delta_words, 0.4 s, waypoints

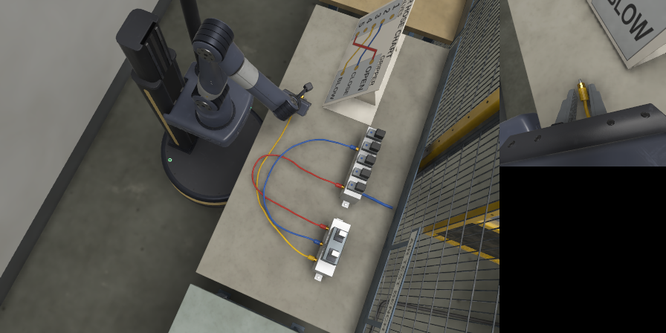R 154 1423 674, 32 80 51, 84 1 -54, 22. Base. Camera 2292, -2 96 28, 100 3 0

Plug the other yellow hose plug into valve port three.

R down 3 tipaway 0 close 22 B500500500
